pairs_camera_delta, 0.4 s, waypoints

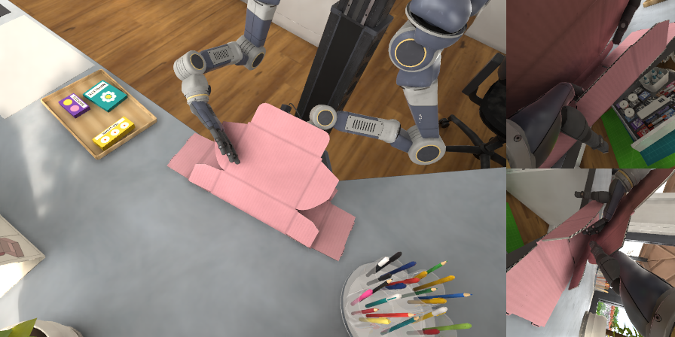R -146 -44 857, -38 91 15, 90 40 -16, 31, tips 57 103 74, 28 142 98, 6 155 99, -17 145 98, -40 123 85. L 50 24 930, -28 63 73, 66 -42 62, 96, tips 15 12 123, 21 -105 125, 4 -106 125, -12 -106 121, -28 -103 103. Base. Camera 1554, 11 -51 -86

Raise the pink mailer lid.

R: position x=+2 y=-2 z=+4 rotation rx=+0.0 ry=+0.2 rz=+1.1 grip=-1 thumb thumb_x=-1 thumb_y=+1 thumb_z=+0 index index_x=+5 index_y=-1 index_z=+0 middle middle_x=+0 middle_y=+0 middle_z=+0 ring ring_x=-1 ring_y=+0 ring_z=+1 little little_x=+0 little_y=-1 little_z=+1 | L: position x=+0 y=+3 z=+5 rotation rx=+0.7 ry=+0.8 rz=+0.1 thumb thumb_x=+0 thumb_y=-1 thumb_z=+1 index index_x=+0 index_y=-1 index_z=+0 middle middle_x=+0 middle_y=+4 middle_z=+1 ring ring_x=+0 ring_y=+0 ring_z=+0 little little_x=+0 little_y=-1 little_z=+0 | base forward=+0 left=+0 turn_left=+0.0
